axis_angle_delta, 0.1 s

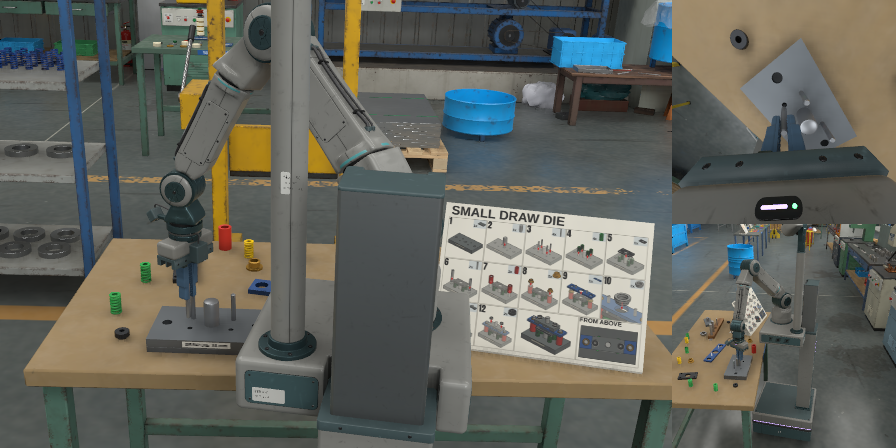R 236 421 114, 0 0 -100, 92 -40 0, 9. Base. Camera -1068 -55 809, 92 13 -37, 15 -99 3

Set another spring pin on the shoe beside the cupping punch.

position: -0.1 0.0 -1.2; rotation: -0.14 -0.05 0.99 0.6; gripper: 0.0
base: 0.0 0.0 0.0
